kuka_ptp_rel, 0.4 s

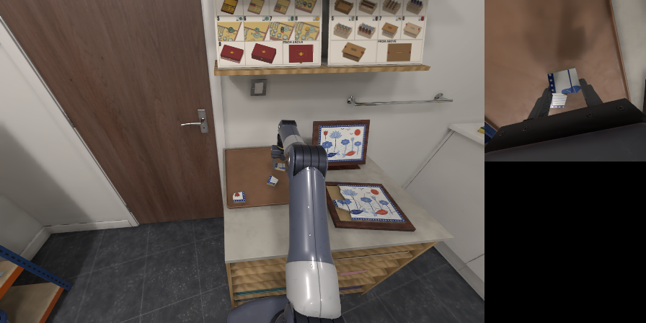R joints 10 65 32 0 82 -1, 698 -118 890, 0 0 -100, -16 -99 0, 56. Torso joints 455. Base. Camera 27 145 1492, 77 -7 -63, -10 -100 0

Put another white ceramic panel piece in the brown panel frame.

PTP_REL {A1 6.08, A2 -7.29, A3 12.09, A4 0.14, A5 -4.96, A6 -9.65}
GRIP(45.7)
